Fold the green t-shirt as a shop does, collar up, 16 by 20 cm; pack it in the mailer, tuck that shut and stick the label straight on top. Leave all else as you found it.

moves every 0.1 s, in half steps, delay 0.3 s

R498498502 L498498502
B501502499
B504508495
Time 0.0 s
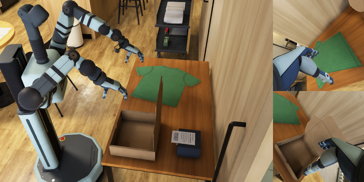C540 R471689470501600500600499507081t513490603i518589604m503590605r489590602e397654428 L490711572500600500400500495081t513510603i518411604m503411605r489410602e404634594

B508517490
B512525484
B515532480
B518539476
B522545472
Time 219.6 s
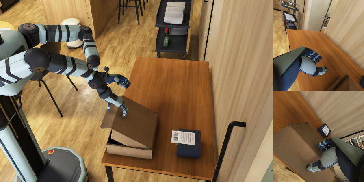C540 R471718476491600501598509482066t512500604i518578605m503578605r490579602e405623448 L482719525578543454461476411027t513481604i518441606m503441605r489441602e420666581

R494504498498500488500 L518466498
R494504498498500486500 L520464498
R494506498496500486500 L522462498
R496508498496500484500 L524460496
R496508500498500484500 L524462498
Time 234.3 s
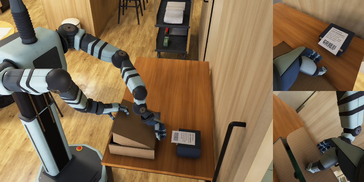C540 R474729479542590510588457522068t514498604i518578606m503578605r490579602e427636431 L526745452523572435446454430027t513481604i518441606m503441605r490441602e476672520

hold
Rt497507501 Lr500500501
hold
Rt497507500
Lr499500500
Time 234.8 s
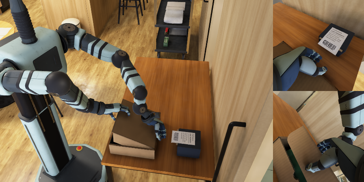C540 R475730479540591510588458522067t513499604i518578606m503578605r490579602e427637429 L526745452523572435445454430027t513481604i518441606m503441605r489441601e476672520

hold
R504500500500498500500
R510500500498498504500
R512500498496498506500
R512500498496500508500
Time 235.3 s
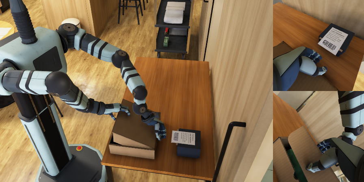C540 R475730479540591511588459522066t512500604i518578606m503578605r490579602e427637429 L526745452523572435445454430027t513481604i518441605m503441605r489440602e476672520

R512502498498500508500t498506501
R508502498
R504504498498500502500
R502508498
R500512500
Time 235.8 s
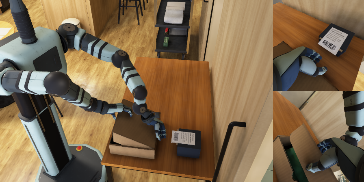C540 R478731479534594509591465524067t512499604i518579606m503578605r490579602e427636428 L526744452523572435445454430027t513481604i518441605m503441605r489440602e476672520

R498512500500500498500i500499500
R498510498502500496500 Lr500501500
R500506498500500496500t498507500i500498500
hold
hold
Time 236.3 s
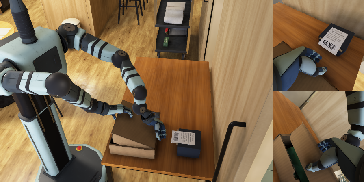C540 R478733479534594509591465524067t513500605i517580605m503579605r490579602e427638428 L526745452523572435445454430027t513481604i518441605m503441605r489440602e476672520

Ri500497500
R500502498
R500504498500500498500
R498506500500500496500
R496508500498500494500
R496512500498500494500t498507501i500497501 Lr499500500
R496512500498500494500e504518506
